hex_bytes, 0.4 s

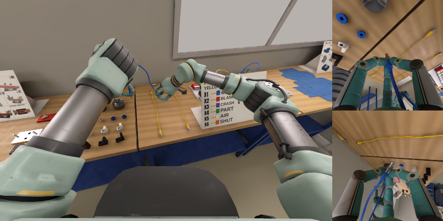R -38 401 509, -55 77 32, -50 0 -86, 7, tips 0 -15 146, 6 8 142, -5 8 142. L -219 415 540, 20 98 9, -3 -8 100, 7, tips 0 14 144, 9 -5 143, -9 -6 142. Base. Head 0 46. Camera 576, 0 72 69, 100 0 0

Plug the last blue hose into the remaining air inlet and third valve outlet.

800800800800800800F4B8008008008008008008008008007FE80B807800800800DE58007F47F38008008007EF80780D800800800800800
